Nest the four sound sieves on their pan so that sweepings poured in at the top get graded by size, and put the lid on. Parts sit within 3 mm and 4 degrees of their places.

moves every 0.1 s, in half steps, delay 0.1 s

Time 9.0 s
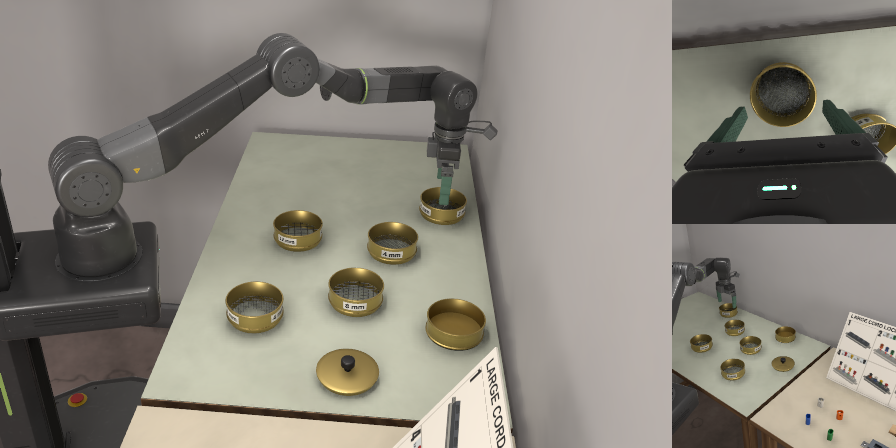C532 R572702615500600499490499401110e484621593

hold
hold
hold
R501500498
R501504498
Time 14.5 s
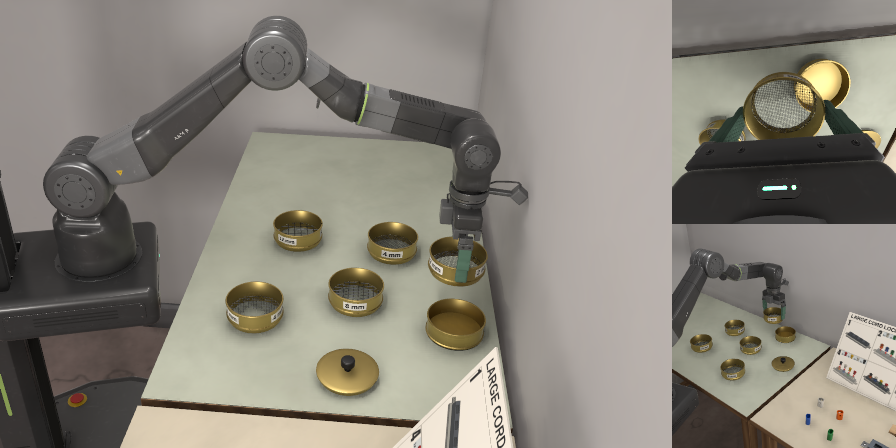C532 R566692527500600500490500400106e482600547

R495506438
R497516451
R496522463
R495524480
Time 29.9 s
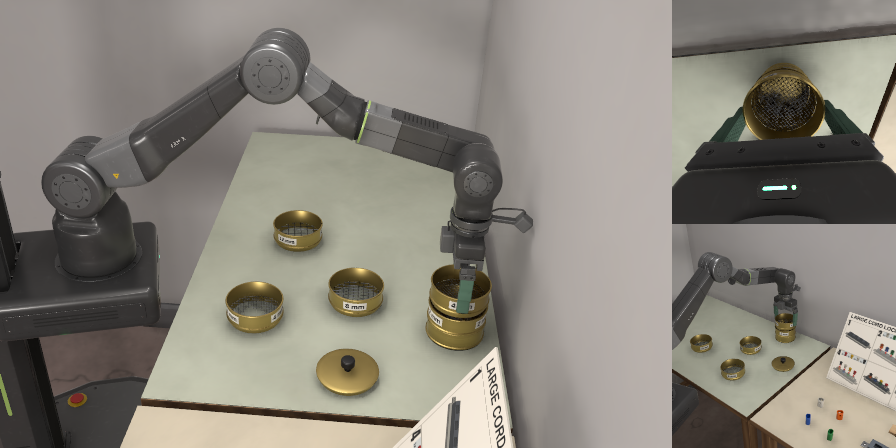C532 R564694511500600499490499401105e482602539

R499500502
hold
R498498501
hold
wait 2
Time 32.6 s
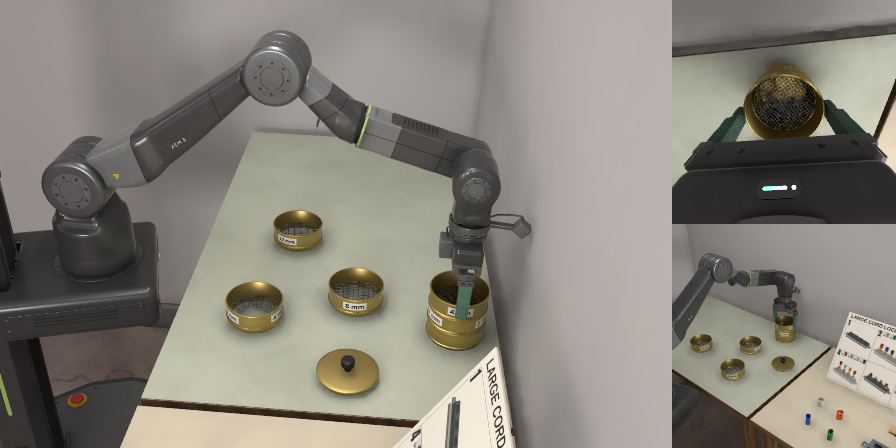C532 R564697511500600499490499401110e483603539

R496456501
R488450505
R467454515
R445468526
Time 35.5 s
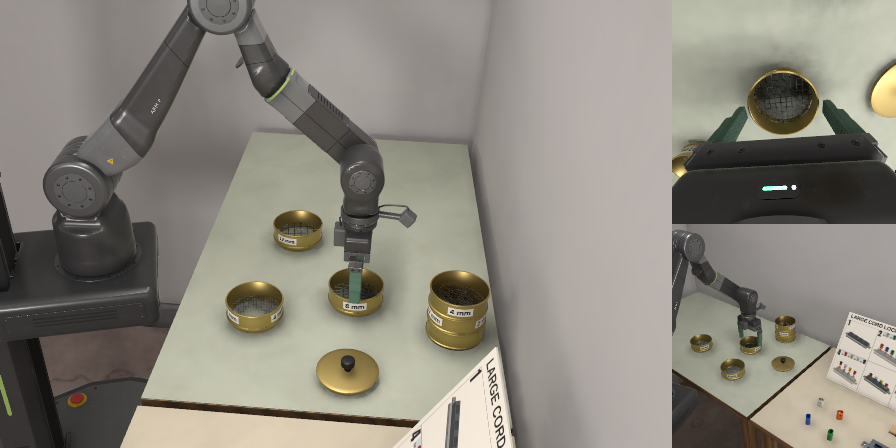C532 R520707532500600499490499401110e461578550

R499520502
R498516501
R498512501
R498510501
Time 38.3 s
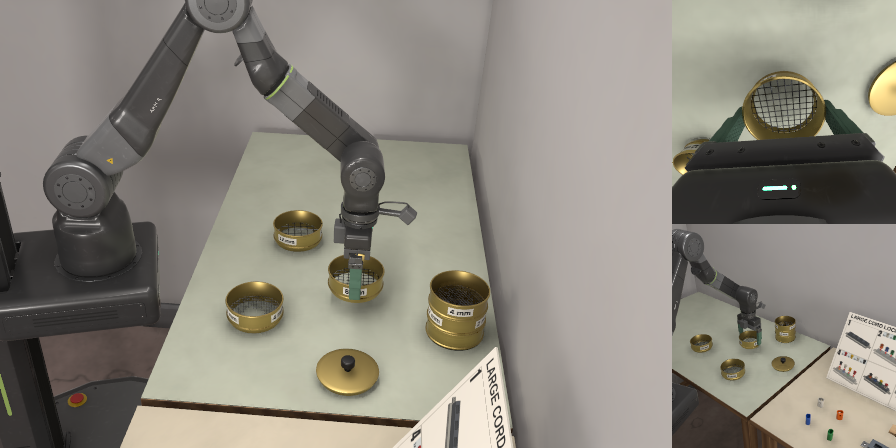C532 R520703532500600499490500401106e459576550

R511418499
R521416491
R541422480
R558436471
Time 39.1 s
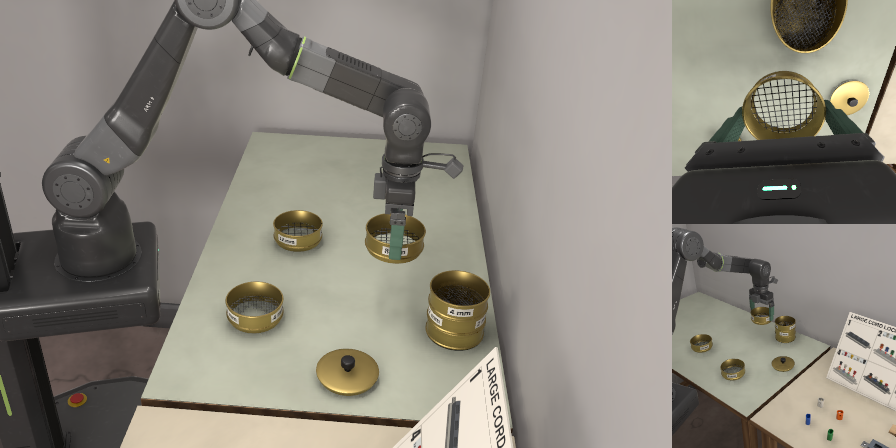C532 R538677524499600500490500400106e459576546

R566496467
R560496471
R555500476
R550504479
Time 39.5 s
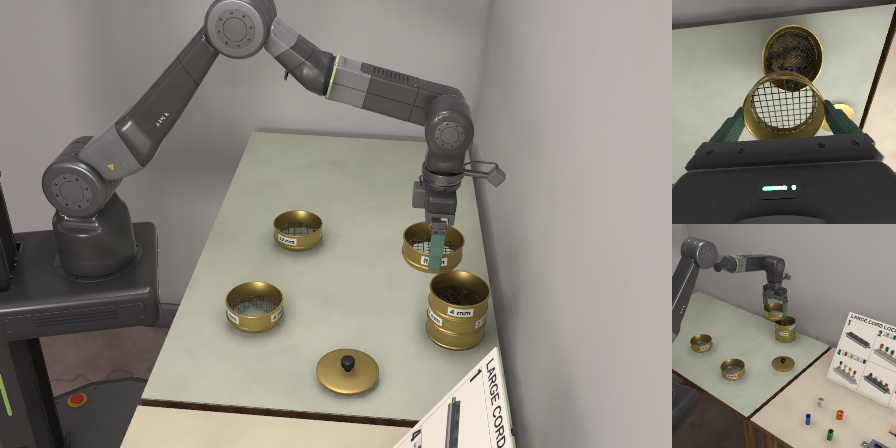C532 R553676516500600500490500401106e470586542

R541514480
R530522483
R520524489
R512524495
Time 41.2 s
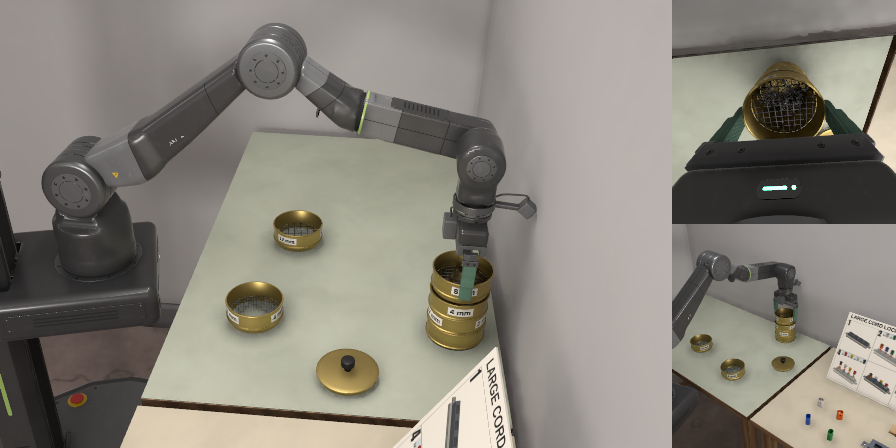C532 R565688511500600500490500401106e481600539

R498504501
R498504501
R498504501
R498504501
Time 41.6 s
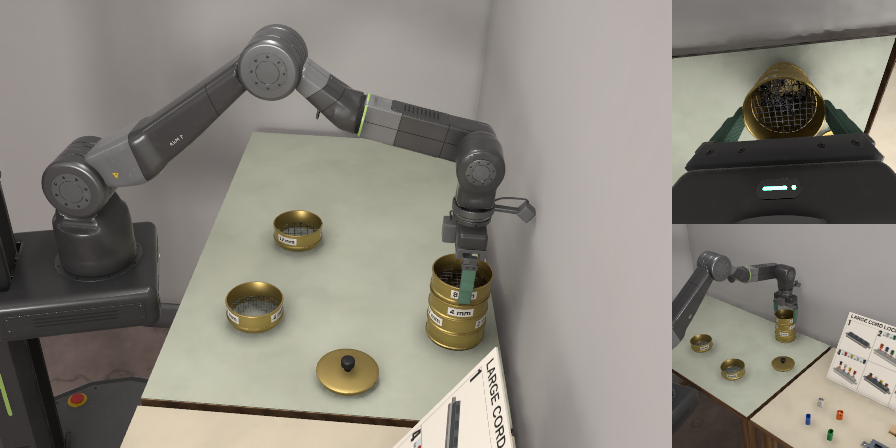C532 R565689511500600500490500401106e481600539

R499502502
hold
hold
hold
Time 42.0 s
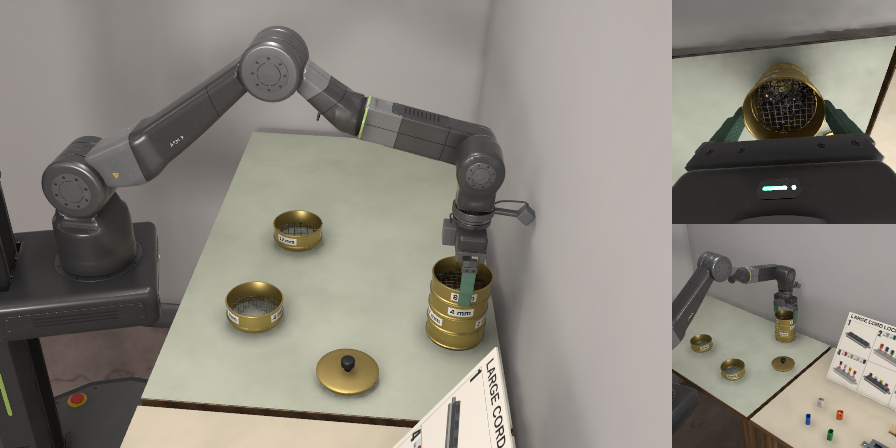C532 R565691511500600500490500401106e482601539

R498498501500500500514
hold
hold
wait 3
R498492501
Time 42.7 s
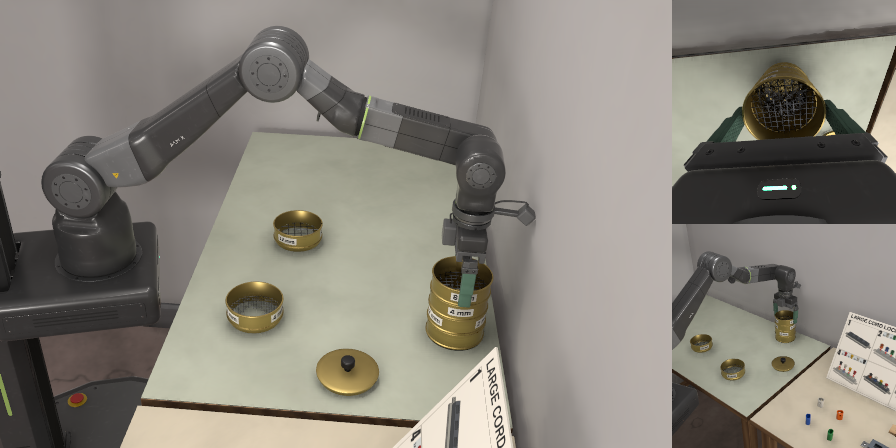C532 R565691511500600500490500401110e482601539

R498486501
R498474501
R497466503
R495456505
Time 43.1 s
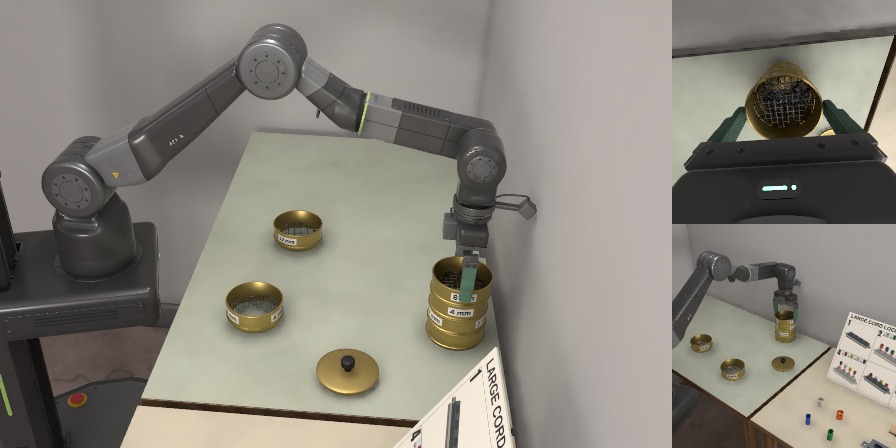C532 R565687511500600500490500401110e481600539

R489450509
R474454524
R457468542
R442486558
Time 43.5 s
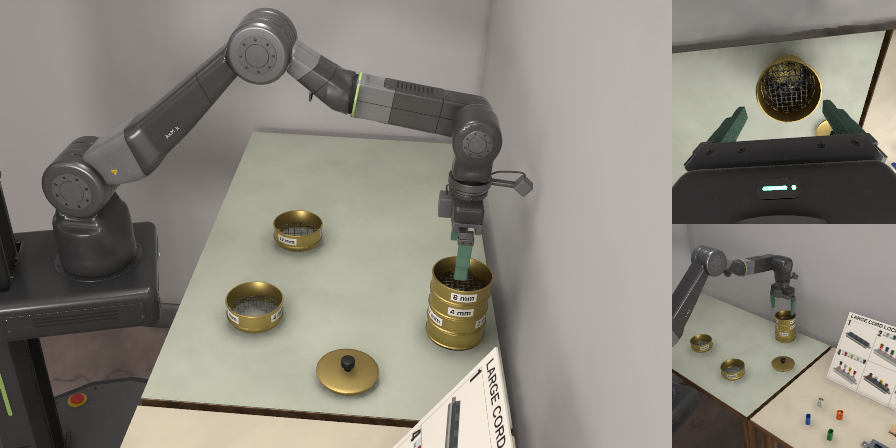C532 R561678515500600500490500401110e477594541

R433504568
R427512573
R427512575
R427510573
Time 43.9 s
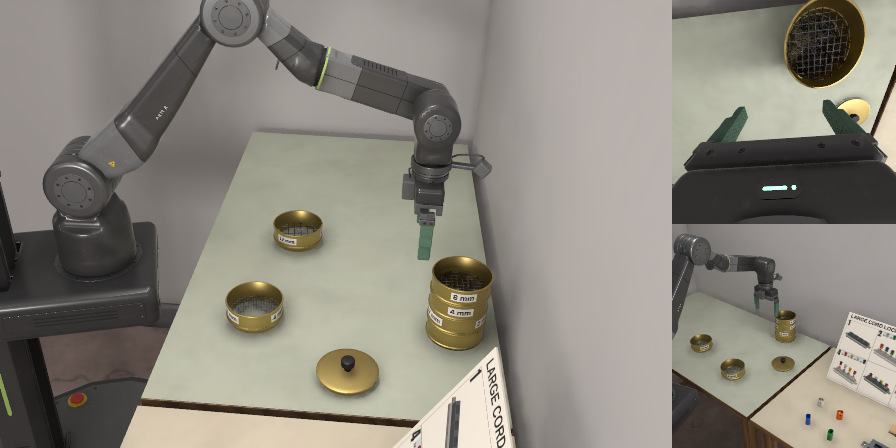C532 R546679530500600499490499401110e466582548

R428510571
R428510571
R430510572
R430510572
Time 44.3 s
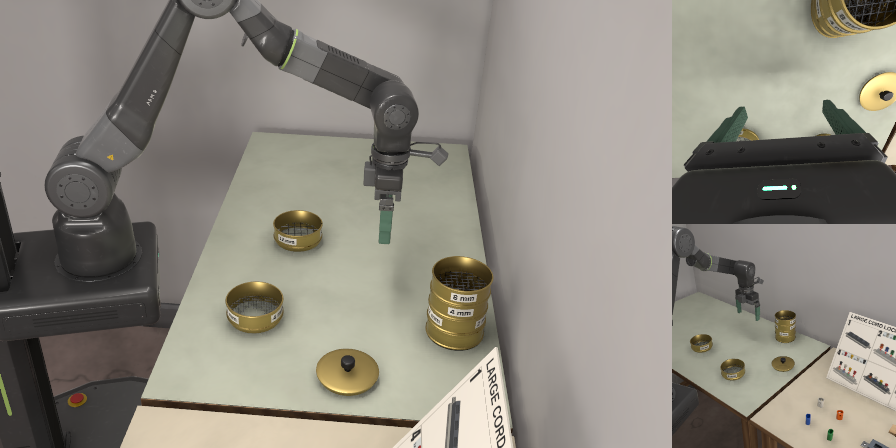C532 R531681545500600499490499401110e455573555

R428512571
R428510571
R428510569
R428510569
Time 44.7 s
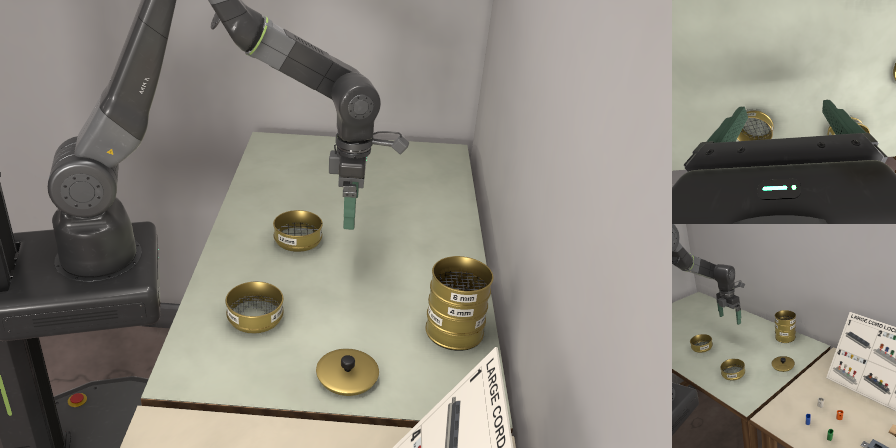C532 R515684561500600499490499401110e445567562

R428510569
R434512564
R442514556
R450522550
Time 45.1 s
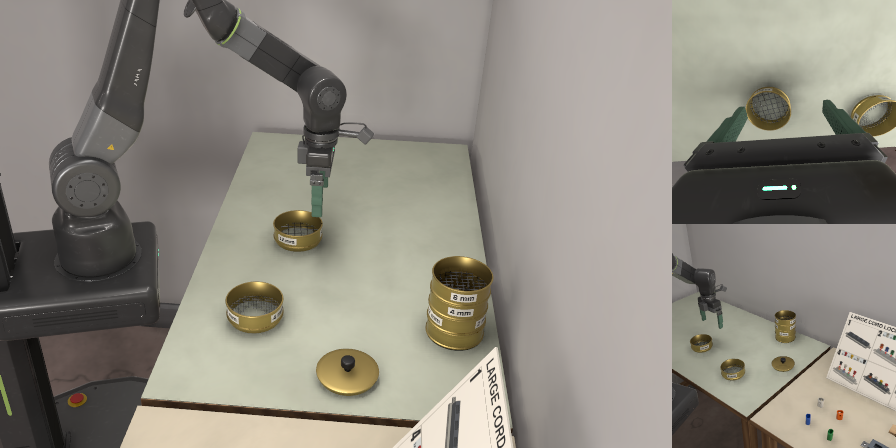C532 R500687576500600499490499401110e436564567

R458530546
R467536534
R475540522
R484540512
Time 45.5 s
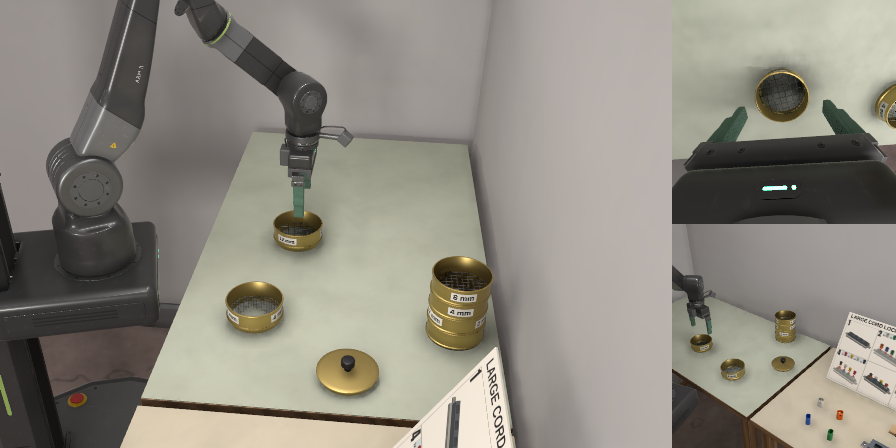C532 R492694585500600499490499401110e434564572

R490536506
R495530503
R498524499
R498518499
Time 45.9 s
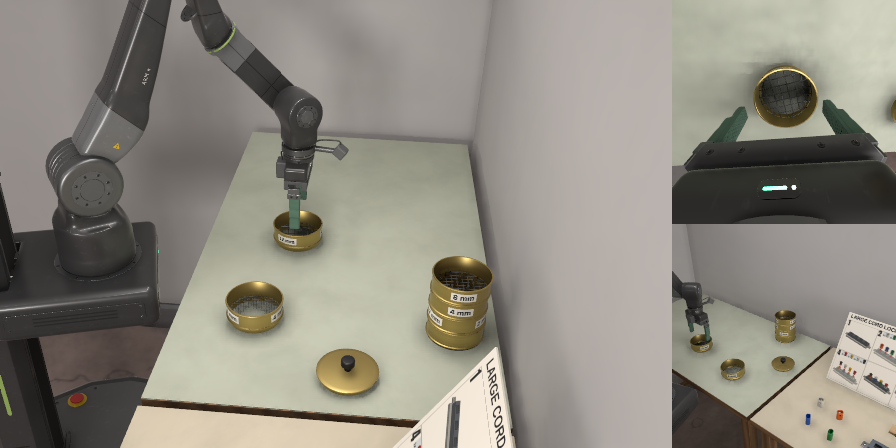C532 R490702586500600499490499401110e438567576

R498510499
R498504499
hold
hold
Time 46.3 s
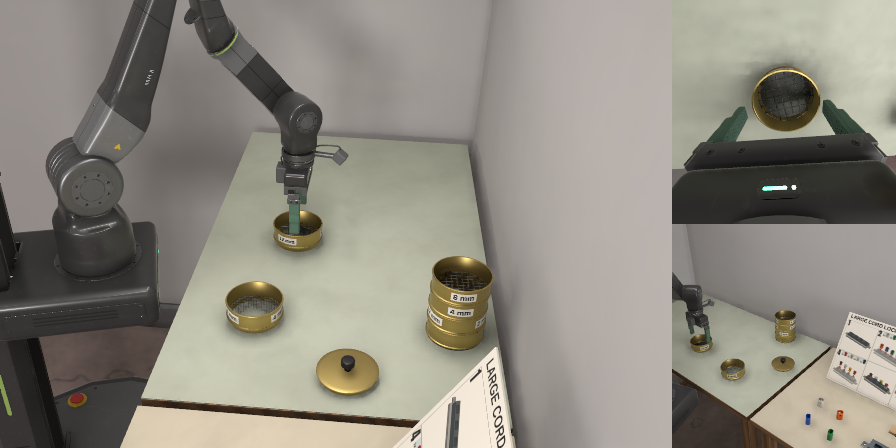C532 R490704586500600499490499401110e440568577

hold
hold
R499500498
R499500496
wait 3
R498502499
R499504498
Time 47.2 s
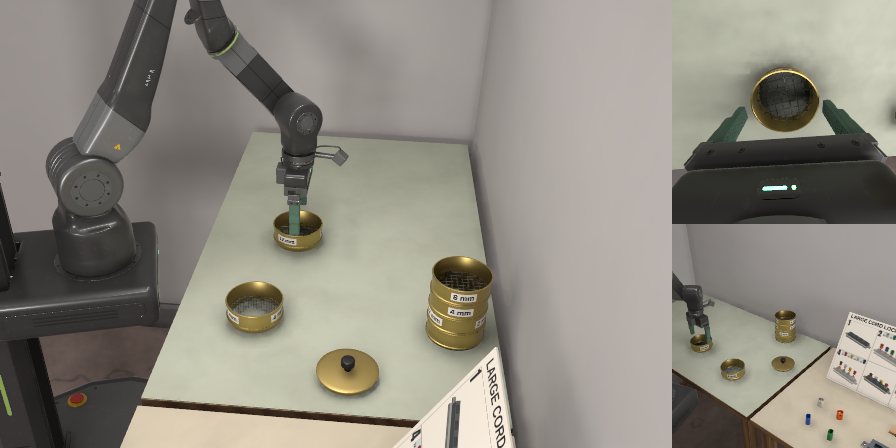C532 R490704586500600499490499401110e441568577

R499510496
R499516496
R499518498
R498520499
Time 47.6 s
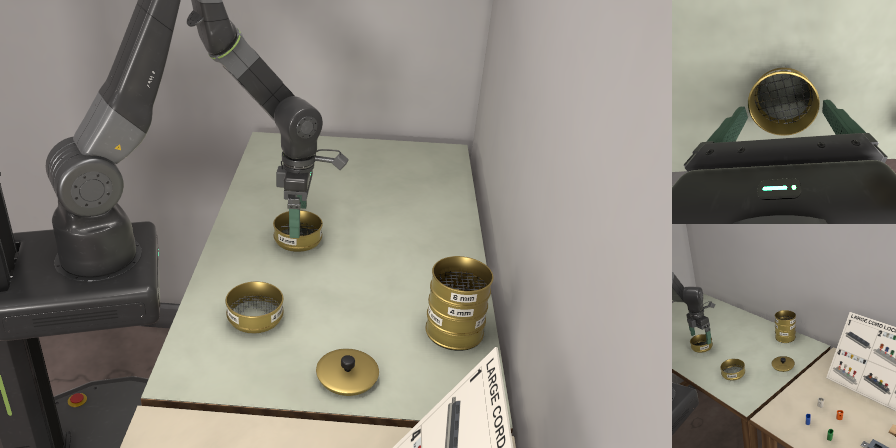C532 R491707585500600499490499401110e442569578

R498520499
R498516499
R498512499
R498510499
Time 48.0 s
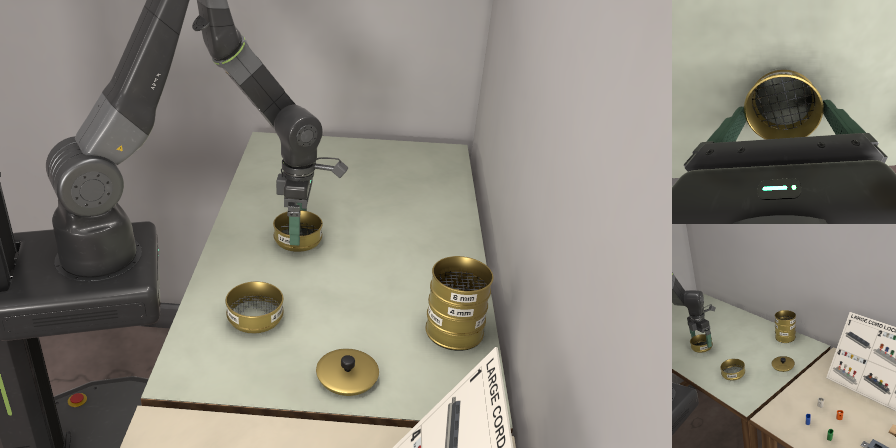C532 R491711585500600499490499401110e446572580

hold
R499502498
hold
hold
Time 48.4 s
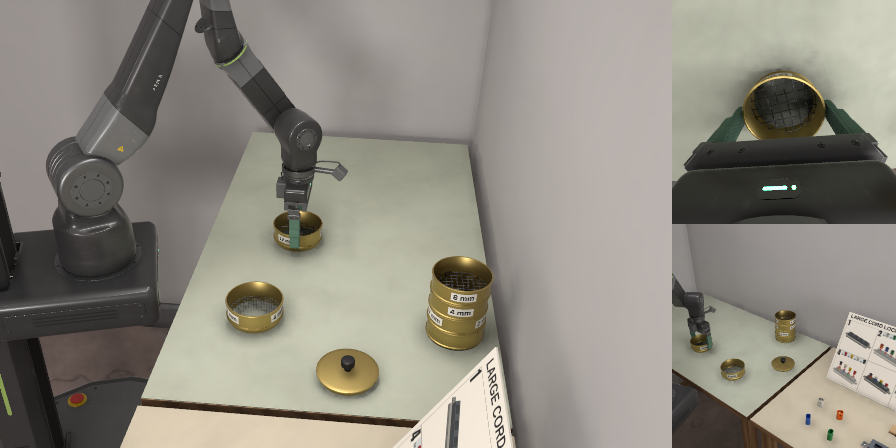C532 R490713585500600499490499401110e447573580

hold
R498498499501500498460
R498498499501500498460
R498498499500500500460
hold
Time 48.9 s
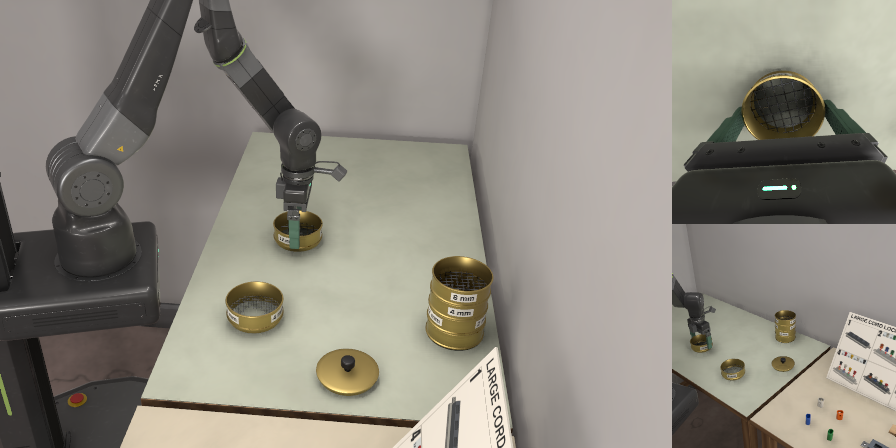C532 R490713585501600500490500401110e447572580

R500500500500500500490
R498500499500500500490
R498500499500500500490
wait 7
R499494498
R499488498
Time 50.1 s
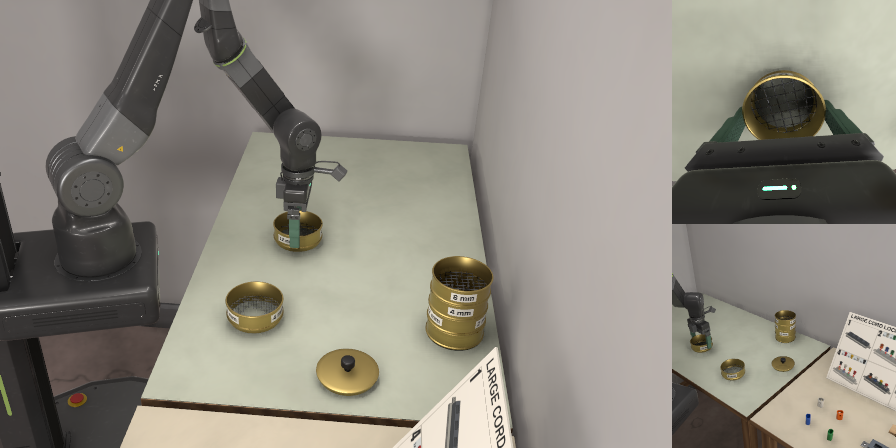C532 R490713585500600500490500401105e447572580

R500478500
R500468500
R501456496
R505446491
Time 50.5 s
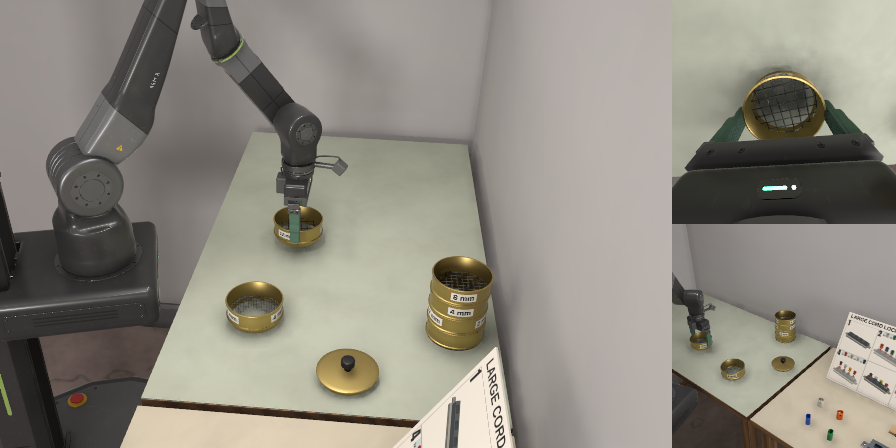C532 R491709585500600500490500401105e444570579

R513442483
R526442474
R540448461
R549452452
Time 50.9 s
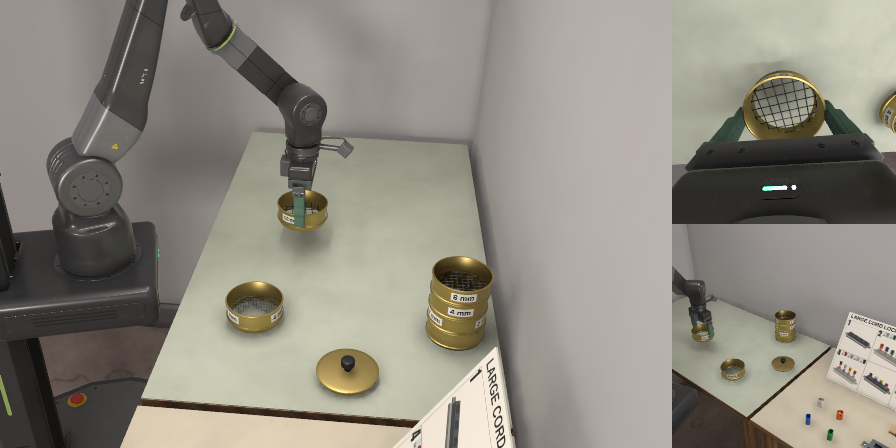C532 R494697582500600500490500401105e437565572

R554454443
R557454437
R560456436
R562456435
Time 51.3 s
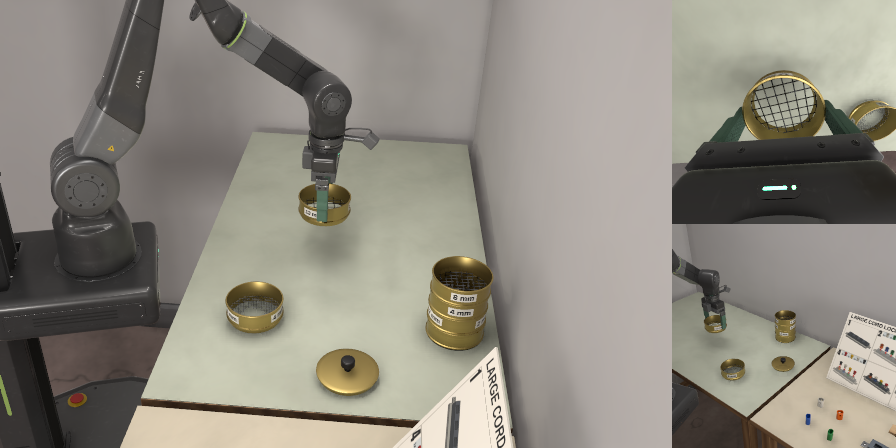C532 R506686570500600500490500400105e438564565

R560456434
R560456434
R560458436
R561462438
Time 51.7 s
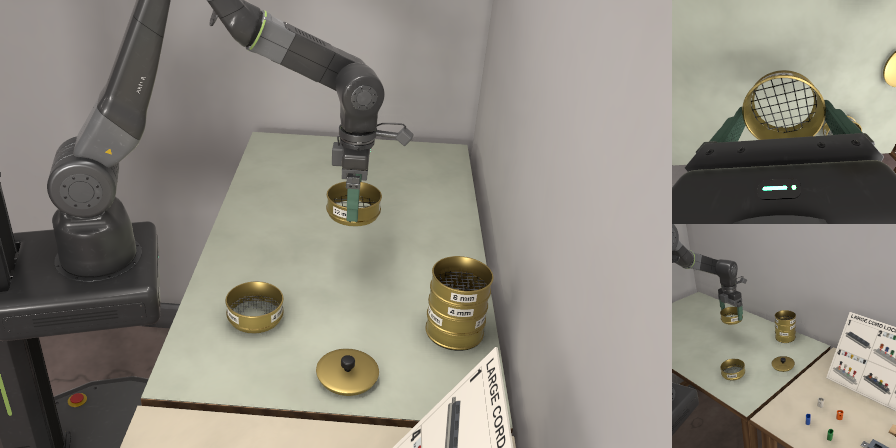C532 R520677555500600500490500401105e443566559

R564470437
R566476436
R564484435
R559490438
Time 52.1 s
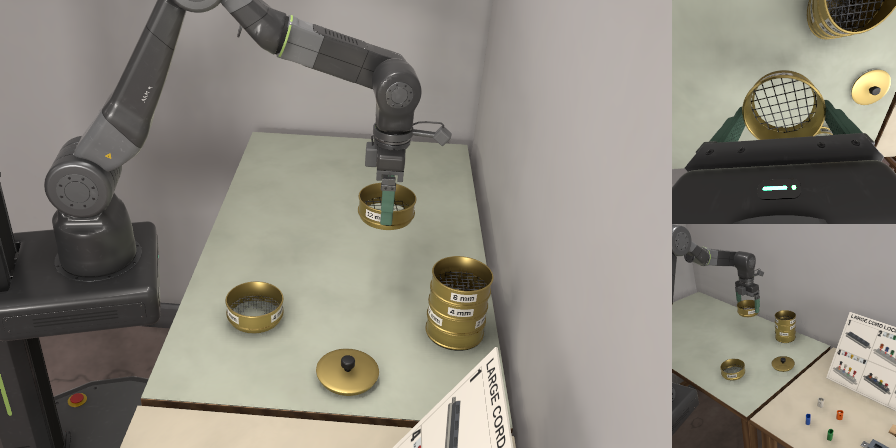C532 R535670541500600500490500400105e452571554

R554492443
R551492446
R550494450
R547496453
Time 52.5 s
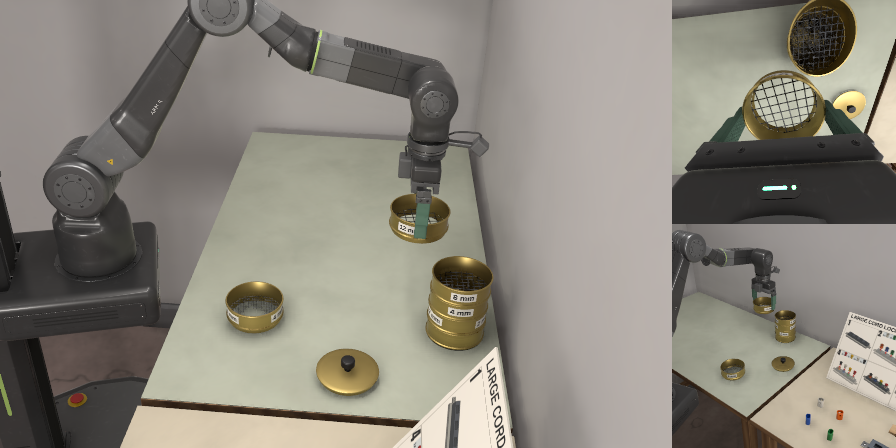C532 R548669528500600500490500400105e462579548

R541496458
R536498460
R533502466
R530510469
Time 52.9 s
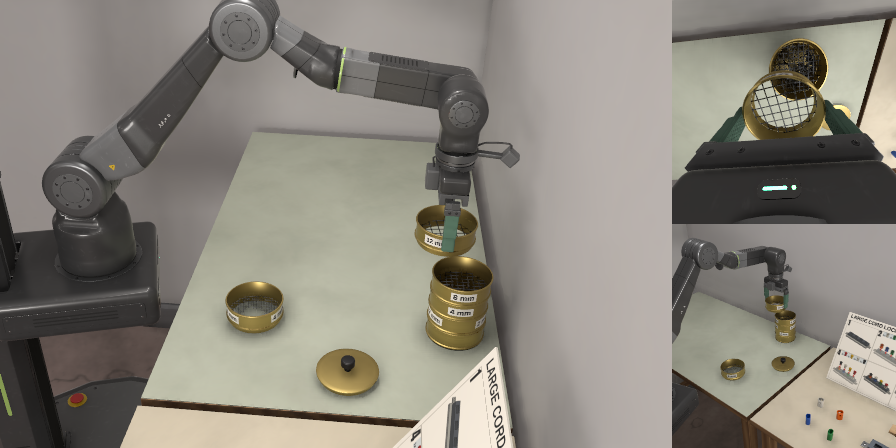C532 R558668518500600500490500400105e471587543

R524516474
R518520480
R512522489
R505522495
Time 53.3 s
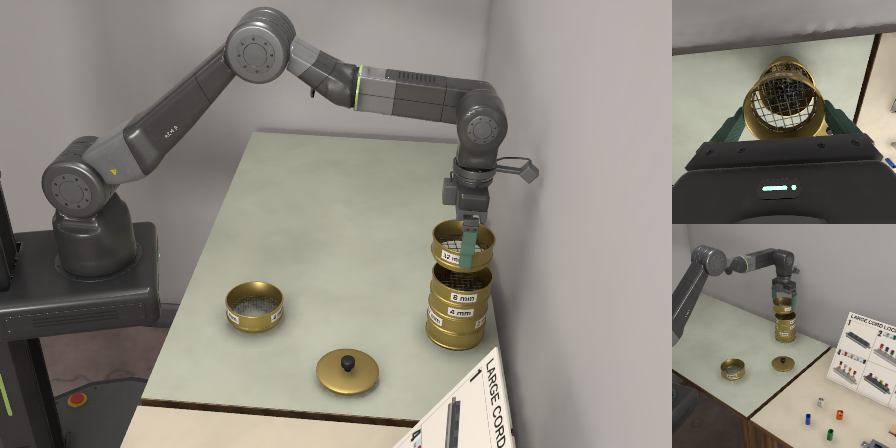C532 R564672512500600500490500400105e477595540

R501518498
R499514498
R498508499
R498504501
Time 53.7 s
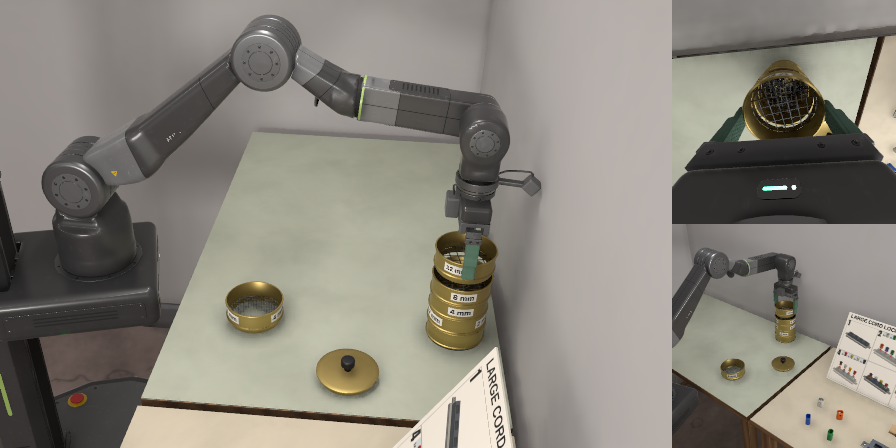C532 R565677511500600500490500401105e479597539

R497500503
hold
hold
hold
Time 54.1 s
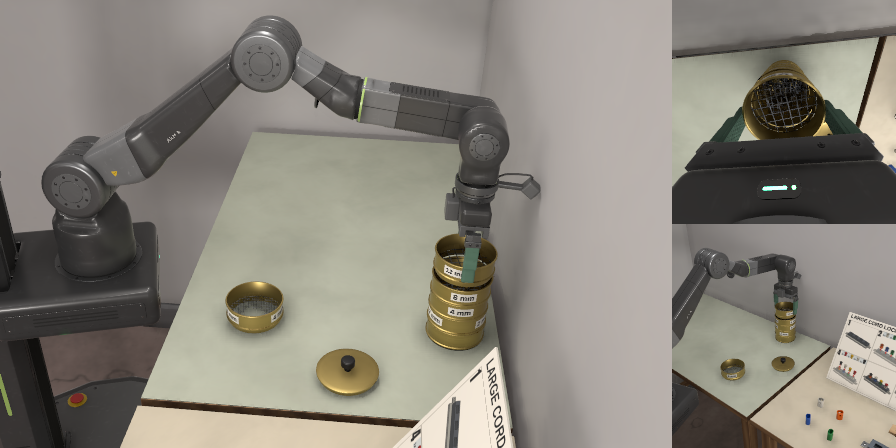C532 R565678511500600500490500401105e479597539

hold
hold
R497496503
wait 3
R498500501
R498502501
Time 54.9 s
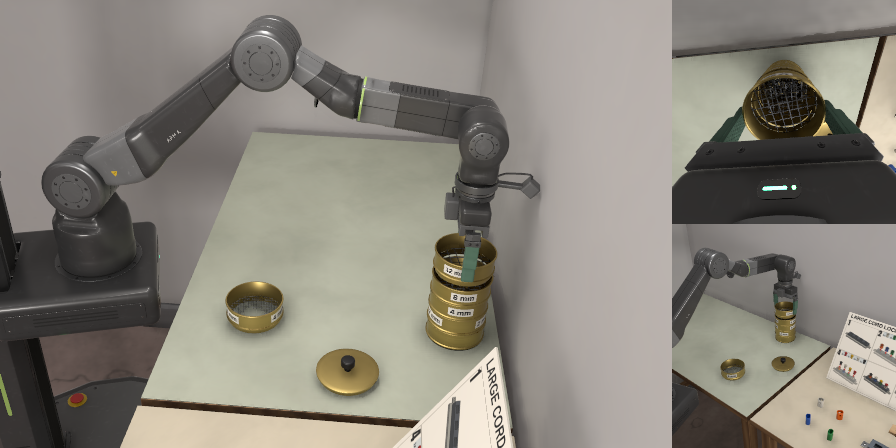C532 R565678511500600500490500401105e479597539

R498504501
R498504501
R498506501
R498506501
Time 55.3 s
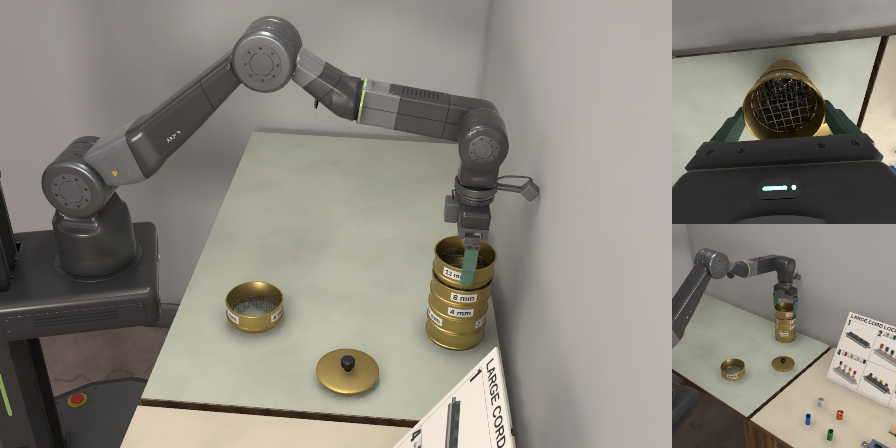C532 R565679511500600500490500401105e479597539

R498506501
R498504501
R496504501
R496502501
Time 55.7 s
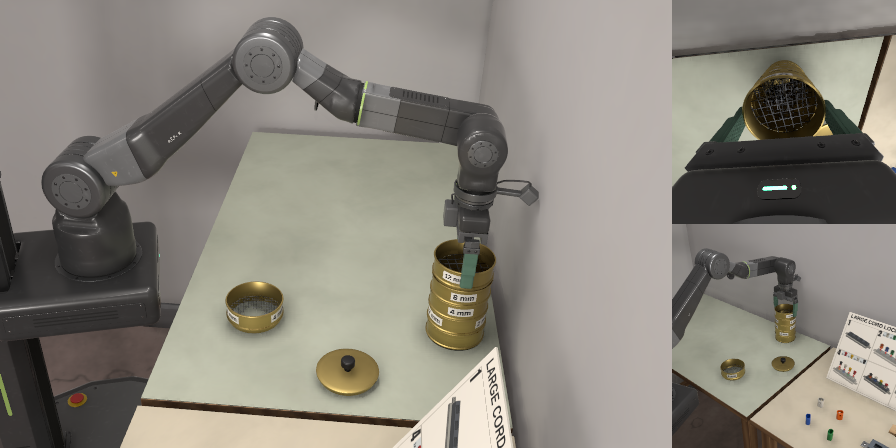C532 R565681511500600500490500401105e479598539

R498500501
R498500501
hold
hold
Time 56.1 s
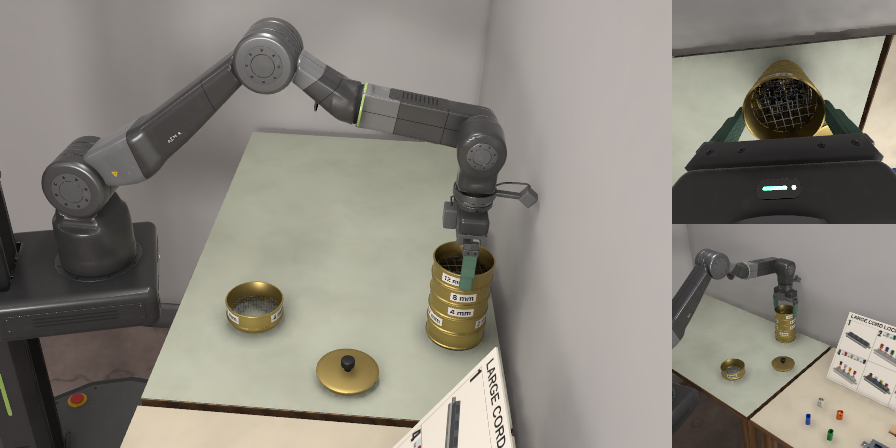C532 R564682511500600500490500401105e479598539

hold
R498498501500500500514
hold
hold
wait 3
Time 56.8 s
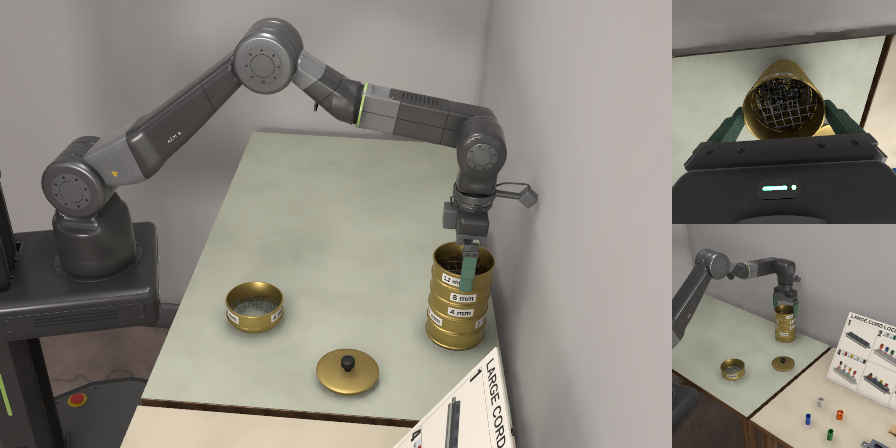C532 R564682511500600500490500401110e479598539

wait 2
R499492502
R499486502
R498476501
R498466501
R496456501
